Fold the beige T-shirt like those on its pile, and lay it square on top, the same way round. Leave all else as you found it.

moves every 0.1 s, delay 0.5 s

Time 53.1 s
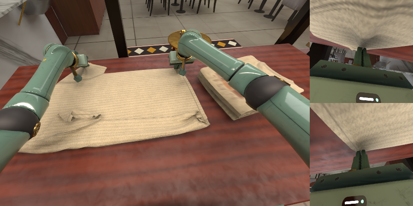C552 R540608387498587550400501493004e578564298 L419608400495571570400500493003e420572290 E498552

hold
hold
hold
hold
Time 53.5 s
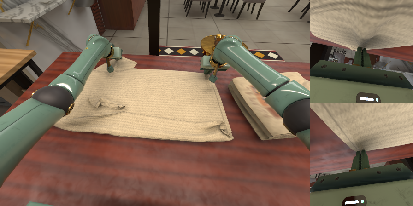C552 R565608379506587550400501509004e588564285 L448608411506571570400500509003e431572302 E508552

Le493496501
Le487492502
Le487490502
Le490489502
Le492487503
Le492487503
Le493487503
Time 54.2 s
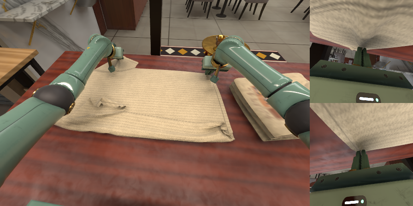C552 R566608378506587550401501510004e588564284 L449608411506571571400499509003e428570303 E508552

Le495487502
Le496486503
Le497486503
Le499487502
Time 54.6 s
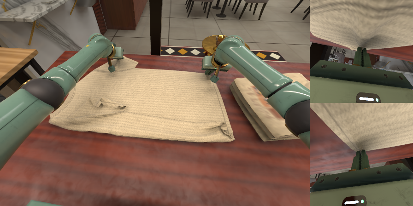C552 R566608378506587550401501510004e588565284 L449608411506571571400499509003e424565305 E508552

hold
hold
hold
R500502500 L499496497
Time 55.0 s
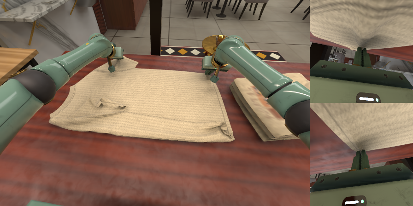C552 R566608378506587550401501510004e588564284 L449608411506571571400500509003e422560306 E508552

R500500499 L498487494e486490499
R499497499 L498482493
R499495499 L498481491
R500494498 L498483489
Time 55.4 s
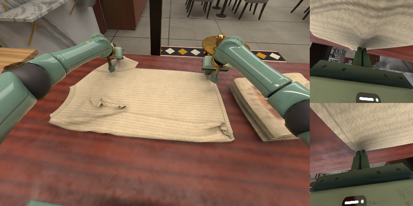C552 R566608378506587550401501510004e588564284 L449608411507571570400500509003e422557306 E508552

R500493498 L499484487
R499493497501499500500 L499485485
R499493497 L498486483
R499494496 L497488482
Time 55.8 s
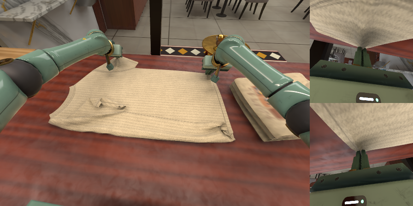C552 R566607378506587549401501510003e589564284 L448603408506571570400499509003e415553305 E508552

R499494495501500500500 L497490482
R500495494 L498492481
R500494494501500500500 L498493480
R499493492501500500500 L497494478
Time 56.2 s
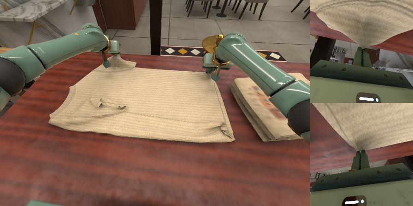C552 R566605377506587550400501509003e590564283 L448596403506571570400500509003e406550302 E508552

R499493491502500500500 L498495477e484495490
R498494490502500500500 L498496477e485495490
R499495490502500500500 L498497477e485496490
R499497490 L498498477
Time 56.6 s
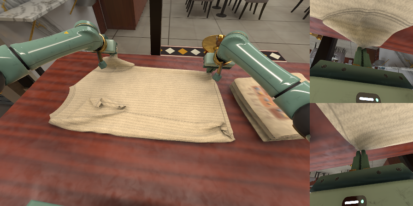C552 R566602375506586551400501509003e593564282 L447592394506571570400499509003e399549298 E508552

R499497489502500500500 L498498478
R498497488502500499500 L498499478
R499499487502500499500 L497501478
R498500487502500500500 L497502479
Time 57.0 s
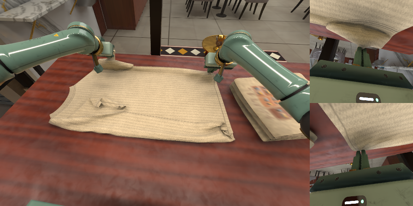C552 R565600371506584553400501509003e597565279 L446590385506571570400500509003e392547293 E508552

R498500487502500500500 L498502479
R498500486502500500500 L499502479
R499500485502500500500 L498503479
R499500485502500500500 L498503480
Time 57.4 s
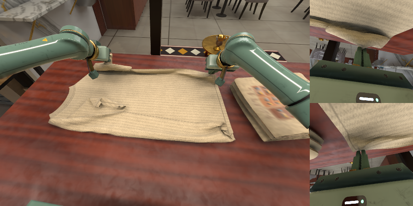C552 R564598366506583556400501509003e601566276 L445589375506571570400500509003e386546288 E508552

R499500486502500500500 L498503481
R498500486502500500500 L498504482
R499501486 L498505482
R499502487501500499500 L499505483
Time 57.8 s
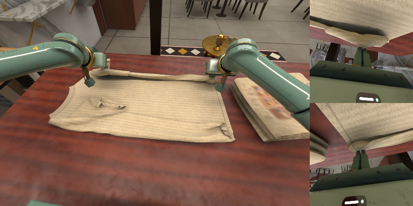C552 R564599360506581559400501509003e605568272 L444590366506571570400500509003e381547284 E508552

R499502487502500499500 L499504484
R499503488 L499505486
R499503489501500500500 L499505487
R499503492501500500500 L499504490
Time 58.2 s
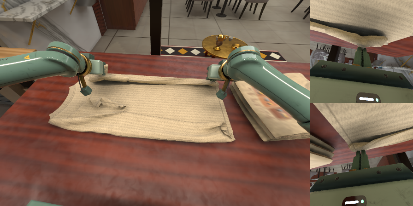C552 R563599354506579561400501509003e609570268 L443592357506571570400500509003e378547279 E508552

R499503493501500500500 L499503491
R499502494501500500500 L499503493
R500501496501500500500 L499503494
R500501498
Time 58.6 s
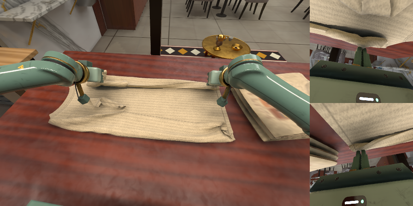C552 R563600349507577563400501510003e611571265 L443594351506571570400500509003e376548276 E508552

hold
hold
hold
hold
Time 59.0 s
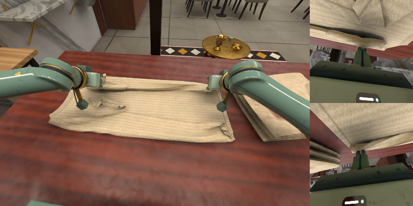C552 R563601346507576564400501510003e612572263 L442596348506571570400500509003e375548275 E508552

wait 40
R500500496501500500500e503497498 L500501496501499500500
R499501493 L500502492
R499501492 L500502491501500500500
R499502491 L499503491
R498503491 L499504490
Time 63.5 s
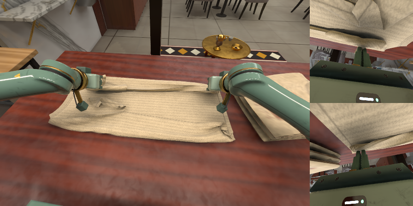C552 R562602346507576564400501510003e612572263 L442596347506571570400500509003e375548275 E508552

R498504490501500500500 L500505488501500500500
R499504490 L500505488
R499503491501500499500 L499505490501500500500
R499502493 L499504492
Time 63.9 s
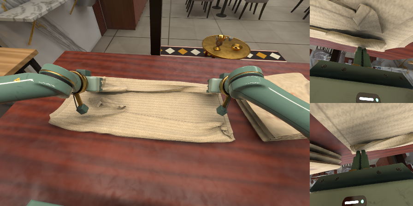C552 R562602343507576565400501510003e614572262 L442597344506570571400500509003e374549273 E508552

R499502494 L500503493
R500501495 L500502495
R500501497 L499501497
L499500498
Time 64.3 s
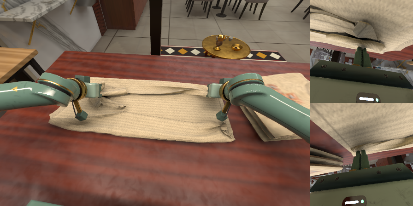C552 R562604339507575566400501510003e615573259 L442600340506570572400499509003e373550271 E508552

L500500499
hold
hold
hold
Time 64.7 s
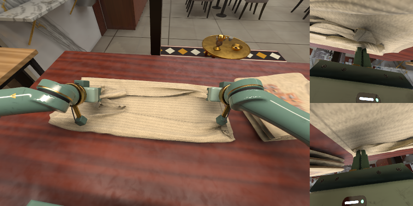C552 R561605337508575566400502510003e615574258 L442601337506569572400499509003e372550270 E508552

R500500497 L500500496
R500500494500500501513 L500501493500501500515
R502500494 L499501494
R503500496500500500519 L499501496500500500524
R504501497 L499500496
R505500497500500500506 L499499497500500500505
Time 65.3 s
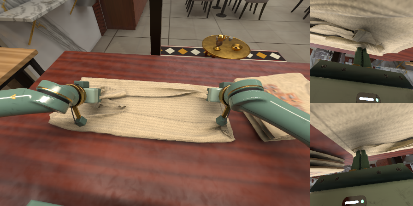C552 R561605337508575566400502510003e615574258 L442601337506569572400500509003e372550269 E508552

R504496497 L500497497
R502493496499500500500 L500495497e501495501
R500489495498500500500 L500491498498500500500
R499485495497500500503 L500486499497500500500
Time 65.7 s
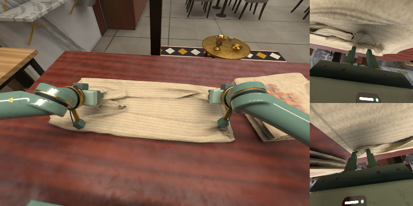C552 R562605335507575566400501510031e617574256 L441602335507569572400500509035e371550268 E508552

R498479495496500501500 L502482500496500501500
R497475494495500501500 L504479501495500501500
R497475494495500500500 L506478500495500500500
R497475494494500500500 L506479500494500500500
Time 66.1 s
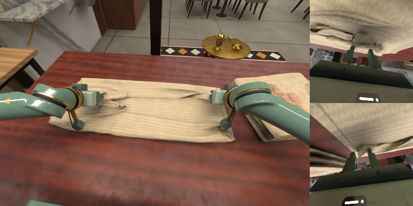C552 R564604333507575565400501510037e618572256 L441600333506570571400500509040e371548268 E508552

R497477493494500501500 L506480501494500501500
R497480493494500501500 L507482502494500501500
R497482493493500500500 L509484503494500501500
R497484493494500500500 L508486503494500501500
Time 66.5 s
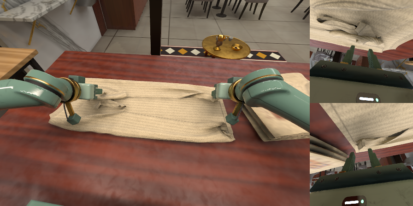C552 R563594331506579561400501509040e618567259 L442592334506574567400499510040e372545270 E508552

R498490495 L505492502
hold
R500499499499500500500
R500500500
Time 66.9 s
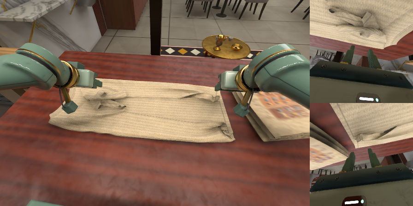C552 R561585328506584554400501509040e618560264 L445584334505580560400499510040e375541276 E508552

hold
hold
hold
R500497499e501494499 L500497499
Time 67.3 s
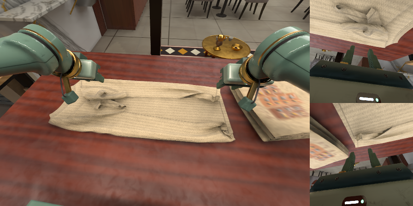C552 R561581327506586550400501509040e617557265 L447581335505583556400499510040e377540278 E508552

R500491499e502483498 L500491499e500495498
R500483499501500500500e502473496 L500483498e501491496
R500476498e501469494 L499477498e502488496
R500472498e499467495 L499473499501499500500e502485496
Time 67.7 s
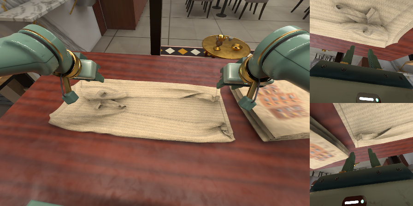C552 R561581327506587549400501509040e617557265 L447581335505583556400499510040e377540278 E508552

R500476499e498471495 L500476499e502484496
R500478500e498473495 L500478500e502483496
R500480500e498476495 L500480500e502483496
R500480499e498477495 L500480499e502484496
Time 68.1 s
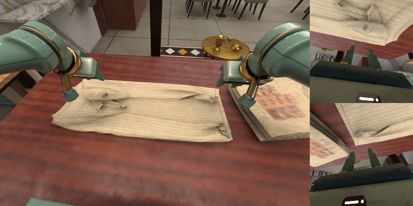C552 R561580329506586550400501509040e618552266 L447580337505582556400499510040e377542280 E508552

R500481499e498478495 L500481500e502484496
R500481500e498478495 L501481500e502484496
R500480500e497476496 L501480500e502483496
R500480500e497476496 L500480500e502484496
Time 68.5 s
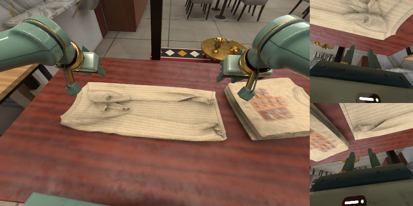C552 R562579333506586550400501509040e618549269 L448579342504582557400499509040e379544282 E508552

R500484500e497479496 L499485500499500500500e502486496
R500492500e498485496 L500492500e502491497
R500499500499500500500 Le501499499
hold
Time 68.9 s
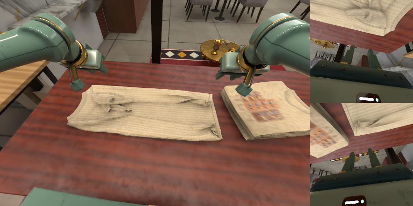C552 R562580337506586550400501509040e618548270 L449580346505582557400499509040e381546285 E508552

hold
hold
hold
B501497497
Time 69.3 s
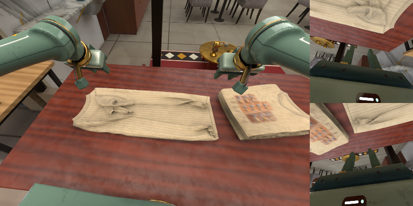C552 R562583340506587549400501509040e617548272 L449582349505583556400499509040e382549287 E508552

B504489489
B507476478
B510463467
B513453458
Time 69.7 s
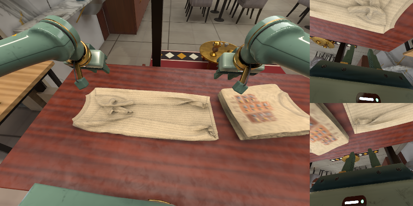C552 R562582340506587549400501509040e617548272 L449582349505583556400499509040e382548286 E508552

B514446451
B514444448
L500499499 B515444449
B514448453
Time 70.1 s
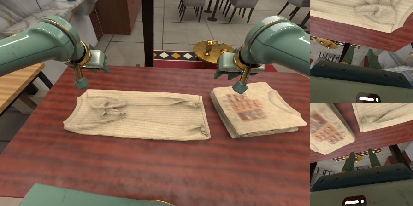C552 R563582340506587549400502509040e618548271 L449582349505583556400500509040e382548286 E508552

B512456460
B509467469
B506479481
hold
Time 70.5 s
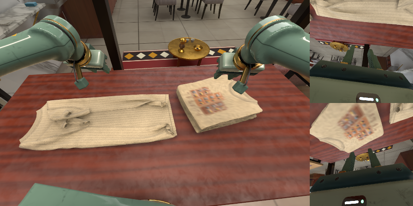C552 R562582340506587549400501509040e617548271 L449582349505583556400499509040e382548286 E508552

hold
hold
R500499499
hold
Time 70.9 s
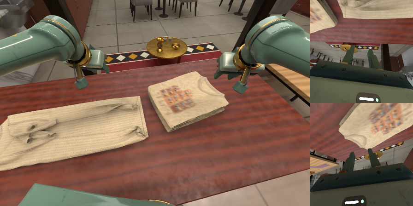C552 R562582340505587549400501509040e616548271 L449582349504583556400499509040e381548286 E508552

hold
hold
R488502494 L503507502499499500500
R477505488500499500500 L507515505499498500503
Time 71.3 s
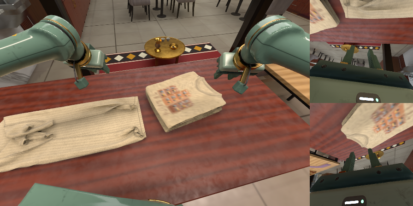C552 R562582340506587549400501509040e617548272 L449582349505583556400499509040e382548286 E508552

R472507486500498500500 L508518506499497499500
R471508485500498500500 L507518505499496499500
R470509484500498500500 L507518504500496500496
R470509485500498500503 L507517504500496500500
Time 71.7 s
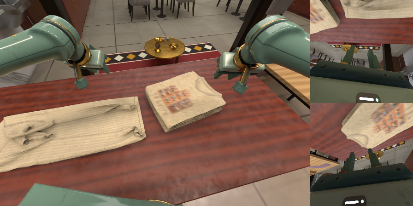C552 R560582339506587549400501509040e617548272 L450583349504583556400499508040e382549287 E508552

R468509485500497500500 L508517504499496500500
R467510485500497500495 L508517504499496500500
R465511484500497500500 L508517504500497500500
R463513483499496501500 L507517503499497500500
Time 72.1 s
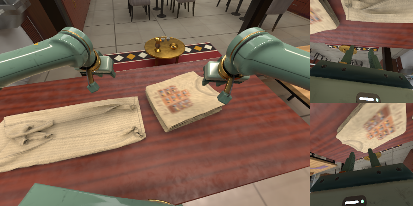C552 R548586333505587550400501507040e612549277 L453591352502584555400500503039e386553290 E508552

R460515482499496501500 L507517502499497500500
R457517482499495500500 L507518502499497500500
R457518482499495500500 L507518502499497500500
R458519483500495500500e465516511 L508518502499497500500
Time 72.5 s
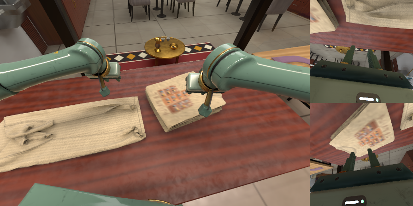C552 R533591326503587550400502502038e603550283 L456599354499584554400500497039e391557293 E508552

R461520484500495500500 L508518502499496500500
R464520487499495501500 L508519502499496500500
R468519490499495501500 L508518503499497499500
R472519491499496500500 L508517502499497499500
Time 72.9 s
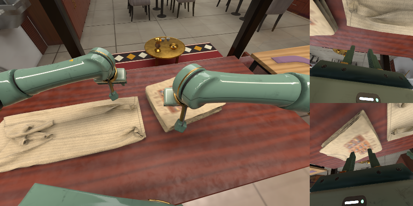C552 R515598318499587549400501496038e589554290 L459608355496585552400500492039e396561295 E508552

R474520492499497500500 L507517501499497500500
R476520494500497500500 L507516501499498500500
R478521494500496500500 L505514502499498500500
R479521494499496501500 L504513501
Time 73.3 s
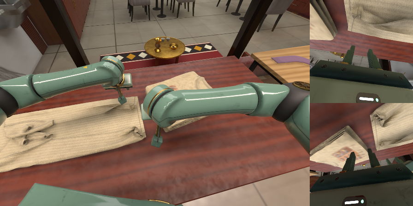C552 R499607313496588548401501489038e575561292 L463616357494586550401500487039e401566297 E508552

R482520495 L503511500500499500500
R486518496500498500500 L503510500500498500500
R489516497500498500500 L503509500
R492515498 L503509500499499499500
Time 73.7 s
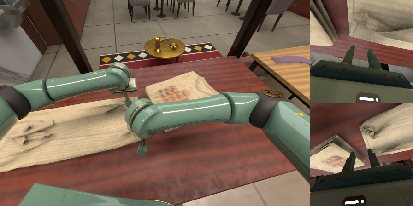C552 R488617310494588547401502484038e564567292 L466623358492587548401500483039e406569298 E508552

R493514498500499501500 L502508500499499499500
R494512498500498501500 L501507500
R496510499 L501505499500499500500
R497509499 L500504500
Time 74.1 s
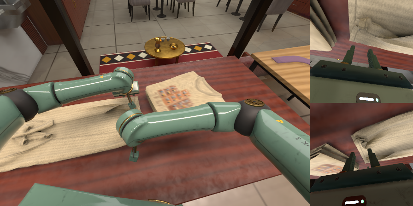C552 R482624308493589546402502481038e560572290 L467628358490588547402500481039e407571298 E508552

R498505500 L500503500
R500502500
hold
hold
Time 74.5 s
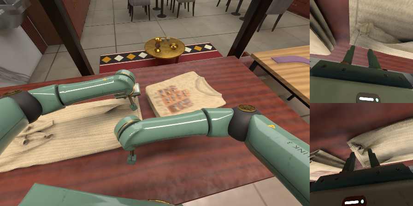C552 R479631308491589545402501479038e557576288 L468631358490588546402500479039e409573298 E508552

R500500500 L500500500
R500506500 L500506500
R501513500 L501513501
R502514500 L501515501
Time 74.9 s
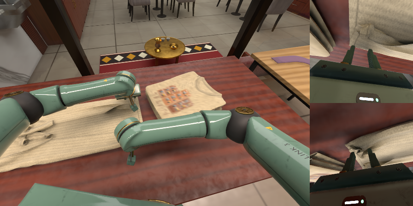C552 R479632308491589545402501479038e556577287 L468632358490588546402500479039e410574298 E508552

R502512500 L501512501
R501507499 L500508500
R501504499 L500505499
hold
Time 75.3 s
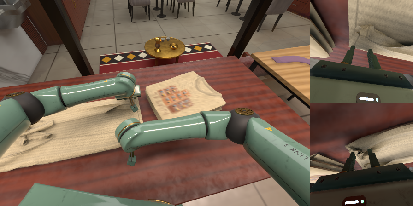C552 R479635308491589545402501479038e556578287 L468635358490588546402500479039e410575298 E508552

L500504499
R500503500
R500502500500500499495 L500503499499500500495
hold
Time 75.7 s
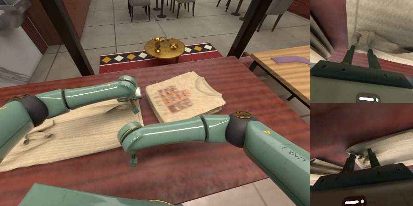C552 R479638309491588546402501479038e556580286 L468638359490588547402500479039e411576298 E508552

R501502500499500500500 L499503500499500500497
hold
R500502500499500500494 L500502499499500500497
hold
L499503500500500500497
hold
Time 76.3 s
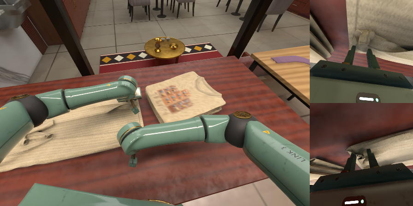C552 R479638308491588546402501479033e556579286 L468638359490588546402500479031e411576298 E508552

R500503500500500500494 L499502499499500500496
hold
R501502499500500500494 L500503500500500500494
hold
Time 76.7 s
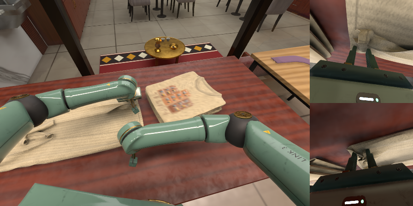C552 R479638308491589546402501479027e556579286 L468638359490588546402500479026e411576298 E508552

R500502500499500499494 L499503499500500501494
hold
R501503500500500500497 L499503499499500500496
R501502500
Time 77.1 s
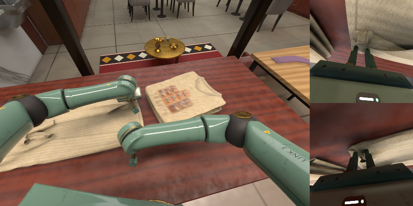C552 R479638308491588546402501479016e557580286 L468638359490588546402501479017e411576298 E508552

R501502500500500500495
hold
hold
hold
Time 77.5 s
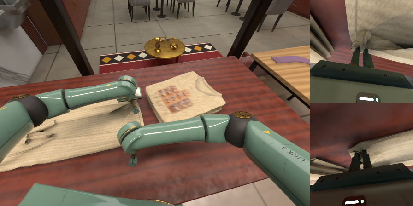C552 R479638308491588546402501478005e556580286 L468638359490588547402500479007e411576298 E508552

hold
hold
R500503500
hold
hold
R500502500
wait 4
